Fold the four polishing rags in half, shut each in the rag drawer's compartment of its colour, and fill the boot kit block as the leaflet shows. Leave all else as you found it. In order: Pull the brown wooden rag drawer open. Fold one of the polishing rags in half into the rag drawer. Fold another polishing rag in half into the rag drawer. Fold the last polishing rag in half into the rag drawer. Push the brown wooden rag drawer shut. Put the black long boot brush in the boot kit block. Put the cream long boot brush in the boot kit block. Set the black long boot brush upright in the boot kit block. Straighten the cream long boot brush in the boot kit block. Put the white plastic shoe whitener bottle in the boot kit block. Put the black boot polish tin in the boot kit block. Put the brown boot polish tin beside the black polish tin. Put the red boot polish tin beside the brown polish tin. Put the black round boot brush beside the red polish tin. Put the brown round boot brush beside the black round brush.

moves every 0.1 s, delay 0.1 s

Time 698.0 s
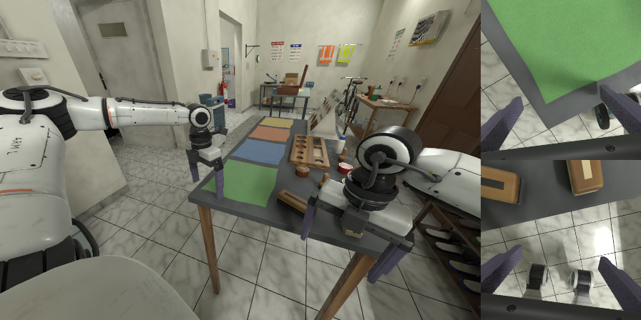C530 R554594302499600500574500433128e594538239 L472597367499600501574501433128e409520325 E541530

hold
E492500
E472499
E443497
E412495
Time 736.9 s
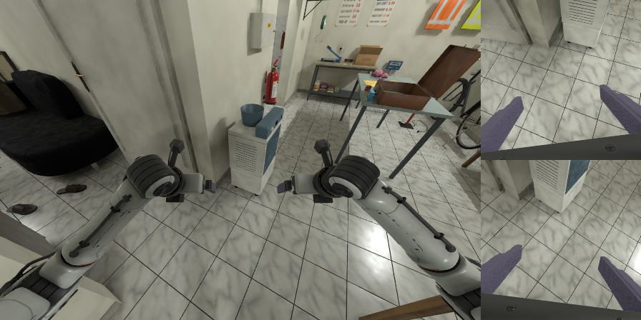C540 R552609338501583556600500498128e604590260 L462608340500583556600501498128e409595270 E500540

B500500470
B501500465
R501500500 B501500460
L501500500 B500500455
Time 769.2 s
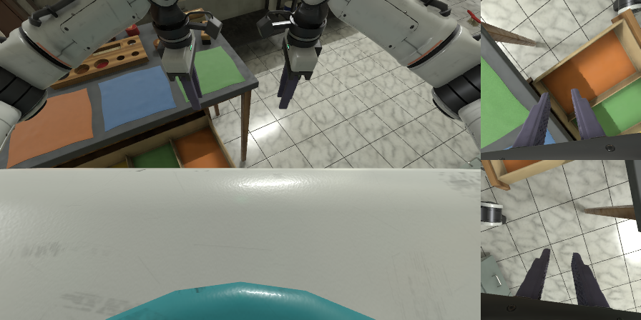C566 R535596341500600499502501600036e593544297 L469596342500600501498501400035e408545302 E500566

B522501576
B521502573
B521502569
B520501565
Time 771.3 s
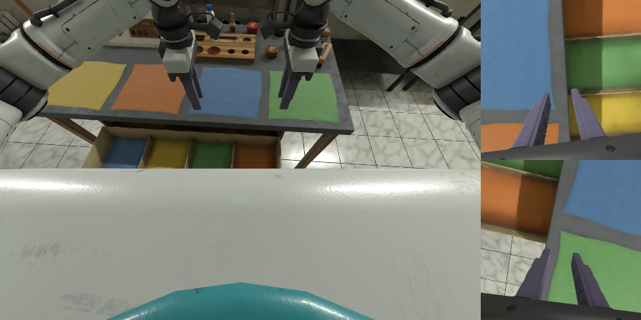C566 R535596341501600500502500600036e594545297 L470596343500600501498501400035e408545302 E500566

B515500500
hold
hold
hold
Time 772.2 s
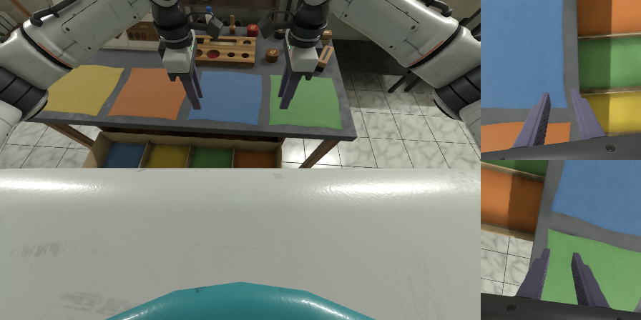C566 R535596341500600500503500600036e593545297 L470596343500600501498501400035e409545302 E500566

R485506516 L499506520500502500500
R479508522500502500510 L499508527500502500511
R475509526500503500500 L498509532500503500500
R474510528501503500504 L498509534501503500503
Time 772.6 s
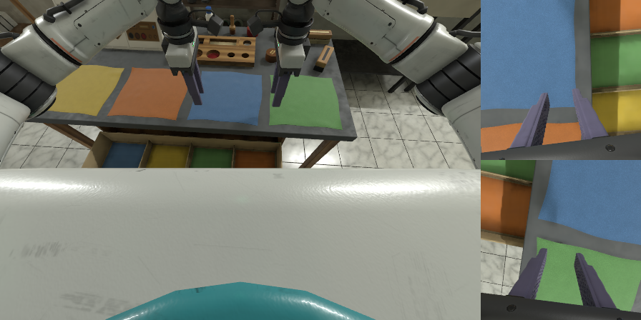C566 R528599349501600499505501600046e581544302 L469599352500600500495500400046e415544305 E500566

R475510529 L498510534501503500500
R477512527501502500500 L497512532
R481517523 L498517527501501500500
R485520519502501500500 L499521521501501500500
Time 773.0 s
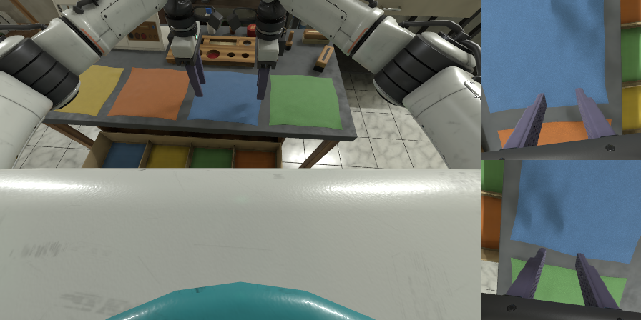C566 R518605361501600498508502600050e564543305 L469604367500600500492500400050e426544307 E500566

R491518513 L499519513
R496514507501500500505 L500513507501501500505
R499508503 L500507503
L500502501501500500500
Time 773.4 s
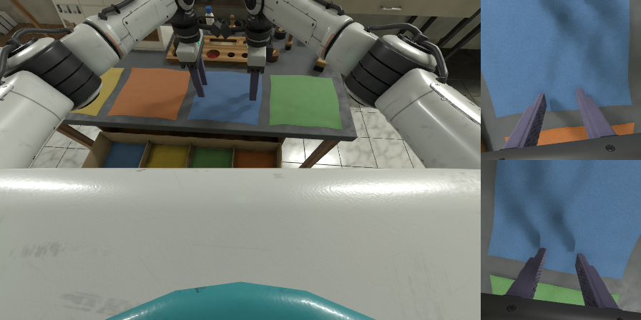C566 R515612366501600499509501600050e557545305 L469611372501600500490500400050e430545308 E500566

L500500500501499500497
R500499500500500500497
hold
hold
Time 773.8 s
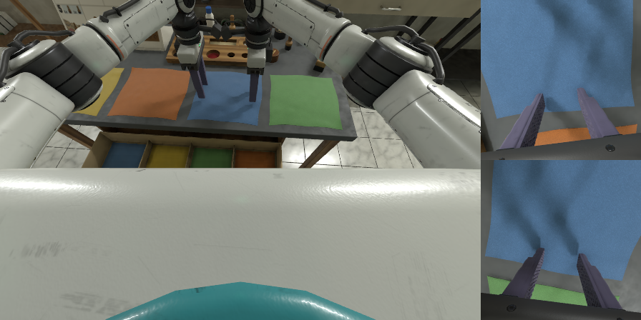C566 R515612366501600499509500600055e557545305 L469611372500600501491501400052e429545308 E500566

hold
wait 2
R500502500 L500501500
R500503500 L500503500
R500505499 L501506501500501500500
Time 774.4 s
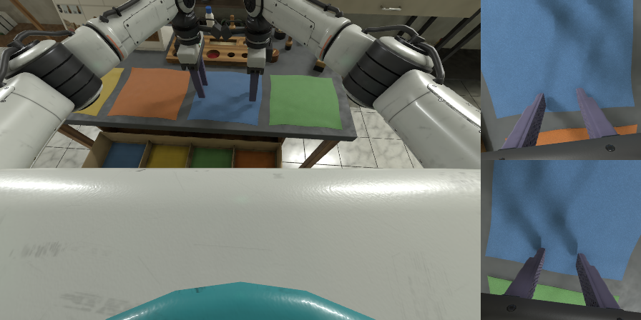C566 R515612366501600500509500600052e557545305 L469612372501600501491501400052e429546308 E500566

R500506498501501501500 L501507501
R501506499 L501506500
R501504499 L501504500500500501500
hold
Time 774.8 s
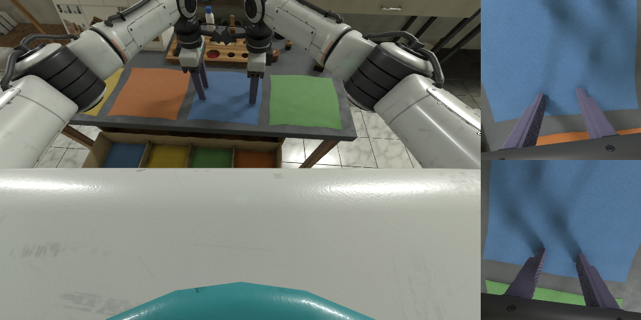C566 R515614366500600501510499600052e559547305 L469614372500600501490501400052e431547308 E500566

L500500500
hold
hold
R500501500 L500501500
R500502500 L500502500
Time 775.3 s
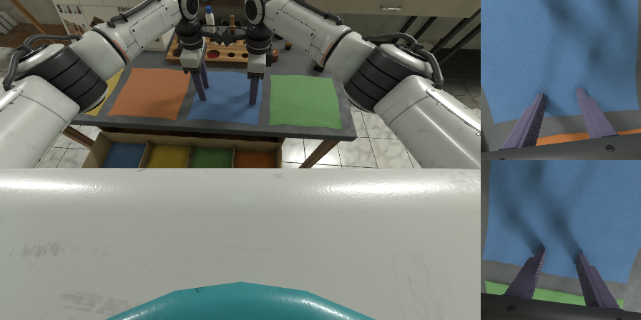C566 R515615366500600500510500600052e559547305 L469614372500600501490501400052e431547308 E500566

R500503500 L500503500
R500504500 L500504500
R500505500
hold
R500504500
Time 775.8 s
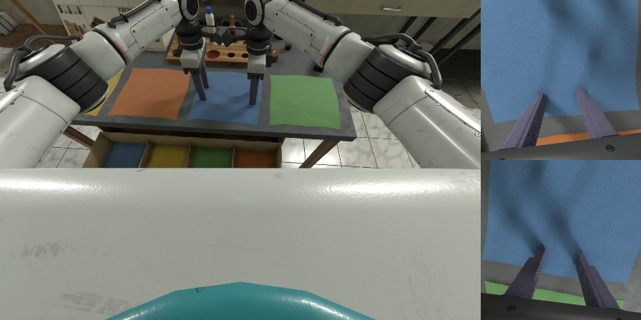C566 R515615366500600500510500600052e559547305 L469615372500600501490501400052e431547308 E500566

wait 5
R500504500500500500493 L500504500500500500493
hold
hold
R500504500500500500504 L500504500500500500504
hold
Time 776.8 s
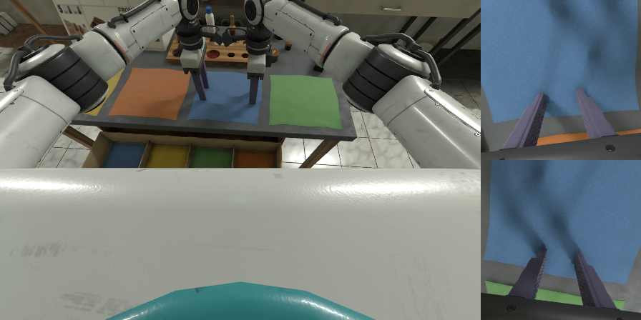C566 R515615366500600500509500600046e558547305 L469615372500600501490501400046e431547308 E500566

hold
R500504502500500500494 L500505500500500500494
hold
L500504500
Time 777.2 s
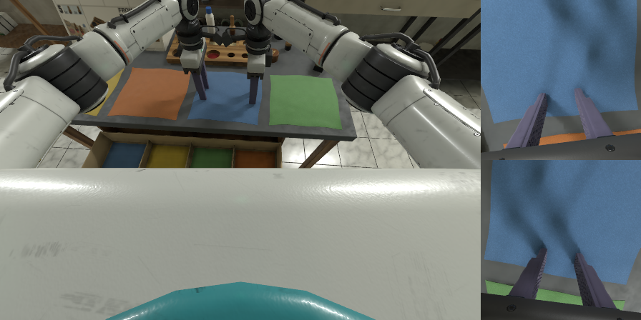C566 R515615366500600500509500600041e558547305 L469615372500600501490501400046e431547308 E500566

hold
hold
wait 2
L500505500
hold
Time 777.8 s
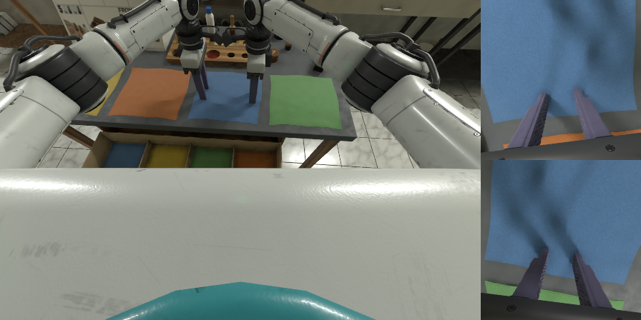C566 R515615366501600500509500600040e558547305 L469615372499600501490501400040e431547308 E500566

L500504501
R500505501500500500494 L500504501500500499493
hold
R500504501500500500493 L500505501500500500500
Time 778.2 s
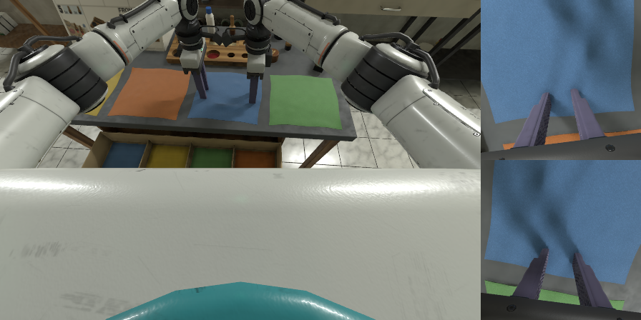C566 R515615366501600500509500600041e558547305 L469615372500600501490501401034e430547308 E500566

R500504501500500501504
hold
L500504501
R500505500500500500494 L500504501500500500494
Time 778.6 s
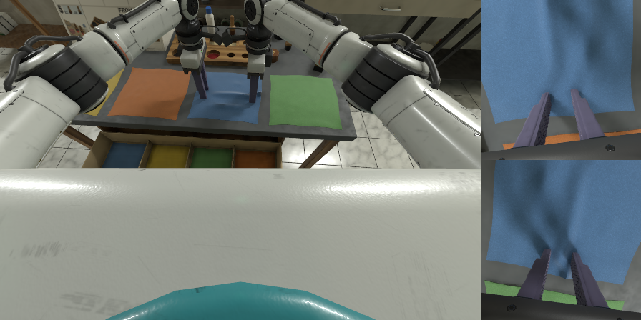C566 R515615366500600500509500600035e558547305 L469615372500600501490501401034e431547308 E500566

hold
hold
R501504501
hold
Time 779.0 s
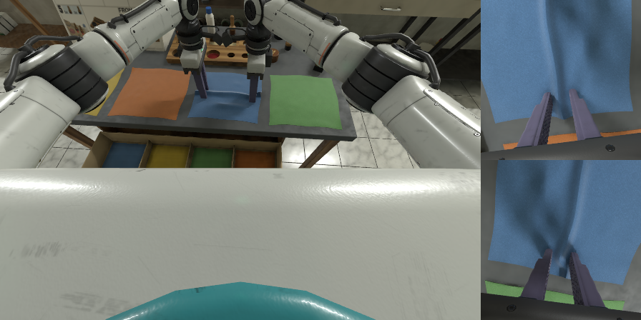C566 R515615366500600500509500600029e558547305 L469615372500600501490501401029e431547308 E500566

hold
R501504501500501500493 L499504501500500500493
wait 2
R501505501
R501505501500500500494 L500505501500500500494
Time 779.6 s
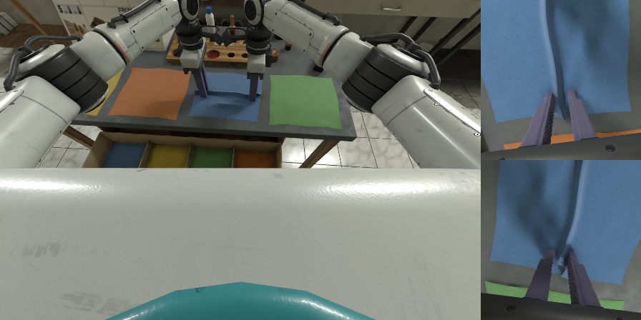C566 R515615366500600500510500600023e558547305 L469615372500600501490501401022e431547308 E500566

hold
R501504501
hold
R501505501500500500493 L499504500500500500493
hold
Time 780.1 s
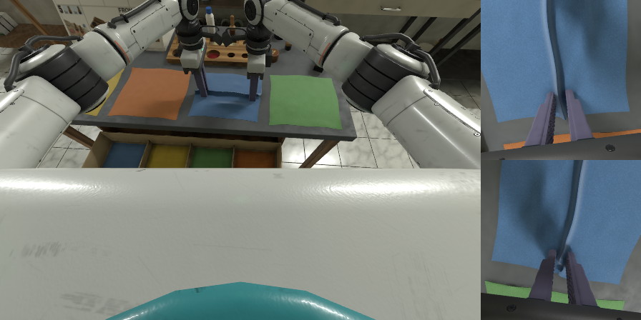C566 R515615366500600500509500600012e558547305 L469615372500600501490501401011e431547308 E500566

hold
R501504501
R501504501500500500496 L500505501499499500496
hold
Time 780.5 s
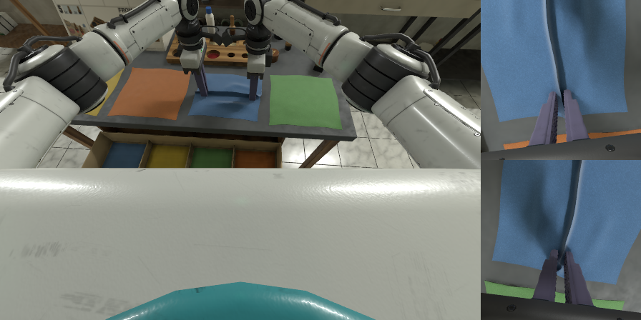C566 R515615366500600500509500600006e558547305 L469615372500600501490501400005e431547308 E500566

L499504500500500500500
R501505500
R501505500500501500495 L499504500500500500495
R501504500
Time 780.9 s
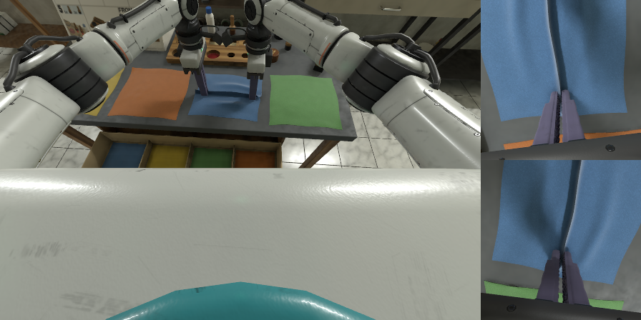C566 R515615366500600500509500600002e558547305 L469615372500600501490501400002e431547308 E500566

L500505499
hold
R501505500
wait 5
R501502500 L499502499
R501500500 L500500499
R501495499 L500495499
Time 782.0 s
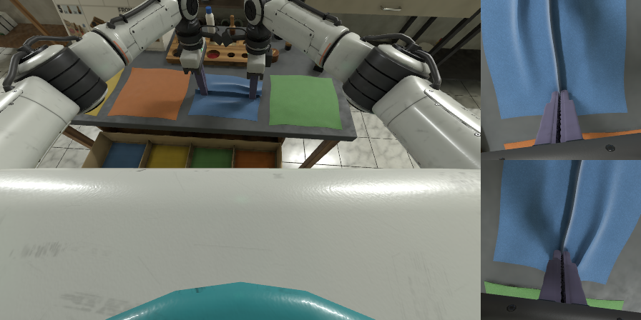C566 R515615366500600500510500600002e559547305 L469614372500600501490501400002e430547307 E500566

R502490499 L499490499499500500500
R501485499 L499484499
R501482499499500499500 L499482498
R501480499 L499480497
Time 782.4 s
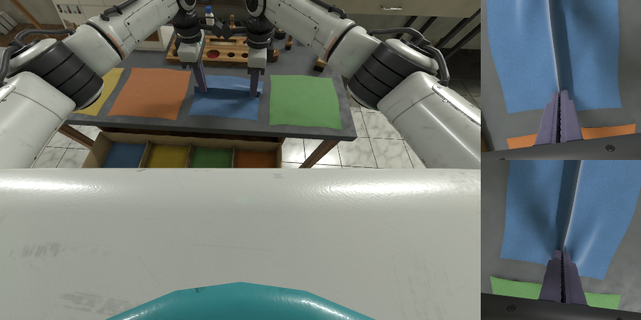C566 R515609365500600500510500600002e559544305 L469608371500600501490501400002e429544308 E500566

R501479497 L499479497
R501479494 L499479494
R501480493 L499481491499500500500
R501482490 L498482489
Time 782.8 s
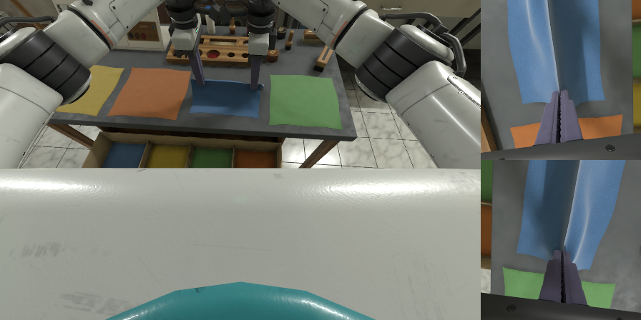C566 R515599363500600500510500600002e562541306 L469599369500600500490501400002e426541308 E500566

R500483487 L498483487
R500484485 L498483485
R500485484 L498484484
R500485484 L498485483e486493497
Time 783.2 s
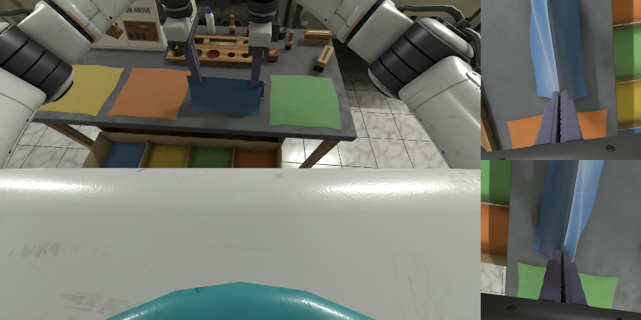C566 R514592357500600500510500600002e566540305 L468591362501600501490501400002e420540307 E500566

R500485484e508493500 L498485483e486490497
R499486484e509488500 L497486484e487488497
R500487486e508486500 L498487485e487486497
R500490488e507489500 L498490488e490488497
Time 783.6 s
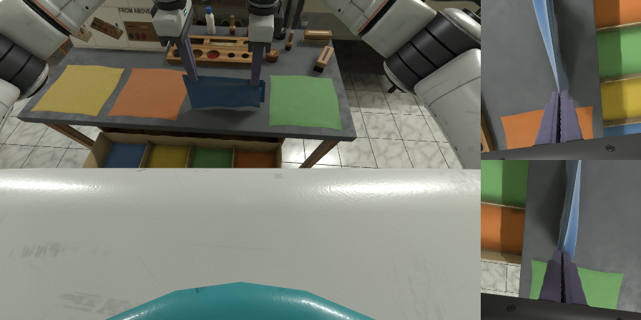C566 R514586350500600500510500600002e571536305 L468585355500600501490501400002e414535306 E500566

R500492490e505490500 L498492491e493491498
R500495493e503492500 L499495493e495495498
R501497496e502493500 L499497495e497498499
hold
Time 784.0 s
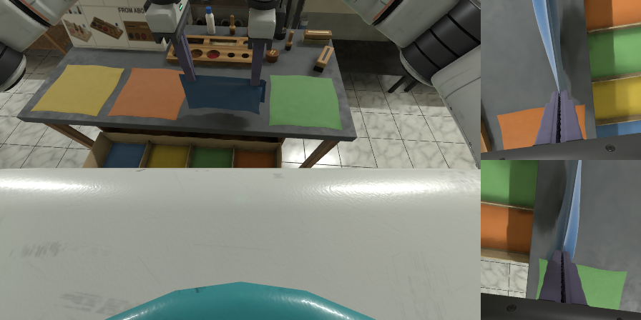C566 R513583347500600500510500600002e573532305 L467582352501600500490500400002e412533305 E500566

R501500500
hold
hold
hold
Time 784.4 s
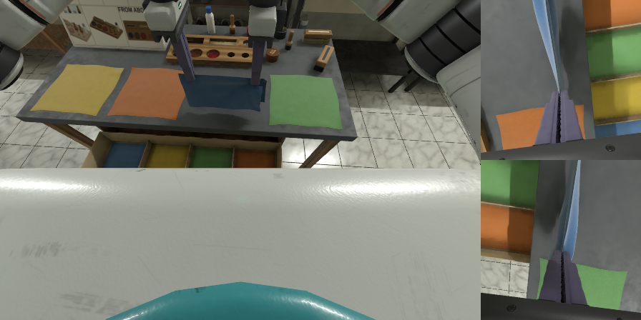C566 R513582347500600500510500600002e573532305 L467582352501600500490500400002e412532305 E500566

hold
hold
hold
hold
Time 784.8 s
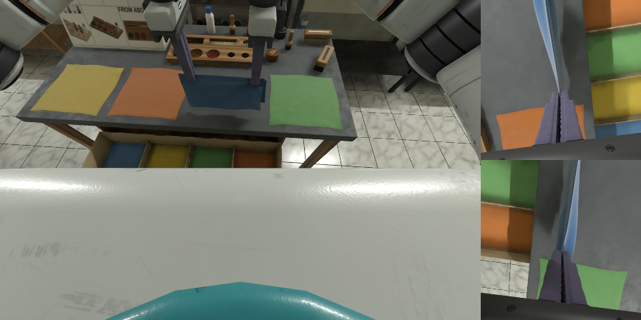C566 R513582347500600500510500600002e573532305 L467582352501600500490500400002e412532305 E500566

hold
hold
hold
hold
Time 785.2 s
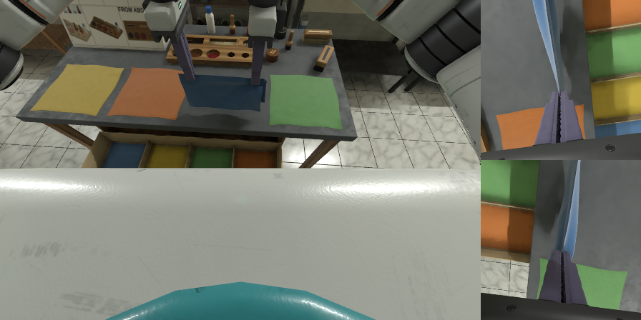C566 R513582347500600500510500600002e573532305 L467582352501600500490500400002e412532305 E500566

hold
hold
R500500497500499499500 L499500496500499501500
R499499495500498499500 L499499491501498501500e493494498
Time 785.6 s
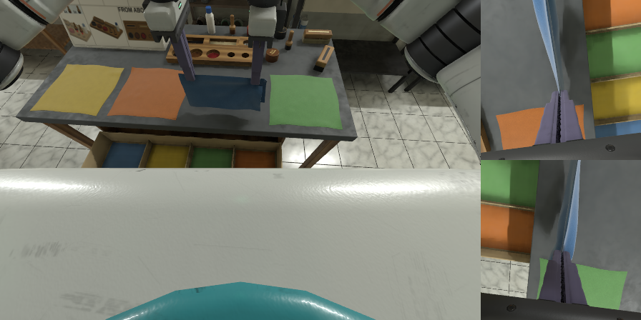C566 R513582347501600500509500600002e573532305 L467582351500600500491500400002e412532305 E500566

R498499494500498500500 L500498490501497500500e491492496
R498499494499498500500e501499500 L500498490500497500500e493494497
Re500495500 L501500494e498497499
hold
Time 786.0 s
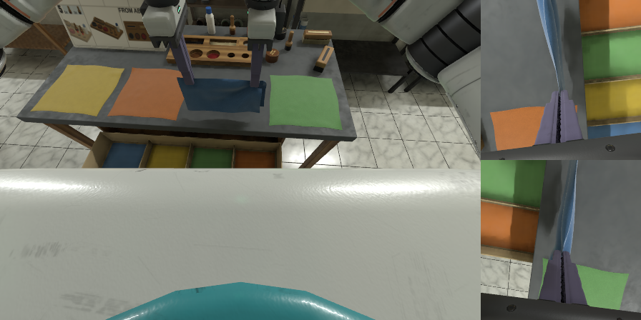C566 R512582344501600499506501600002e573531305 L467582348500600501494501400002e409530303 E500566

hold
hold
hold
hold
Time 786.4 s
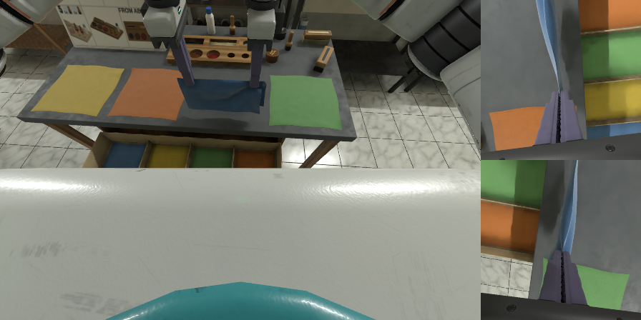C566 R512582345501600499506501600002e573531305 L467582348500600501494501400002e409530304 E500566

hold
hold
B499500502
B498500507
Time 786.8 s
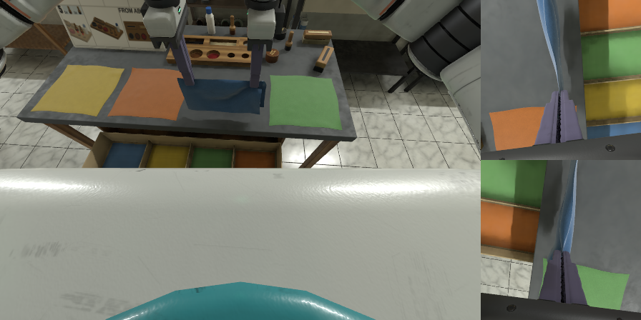C566 R512583345501600499506501600002e573531305 L467582348500600500494500400002e409530303 E500566

B496500514
B494500521
L499500499 B492500528
R499499499 B491500534
